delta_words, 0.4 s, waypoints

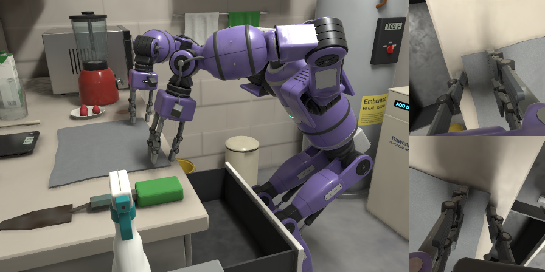R -242 382 1148, -16 99 -6, 93 17 34, 40. L -121 379 818, -28 95 -10, -90 -30 -33, 43. Camera 1327, -1 38 93, 100 2 0

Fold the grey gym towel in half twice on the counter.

R left 15 down 8 near 5 tipleft 1 close 36 L left 15 down 11 near 6 tipaway 0 close 34
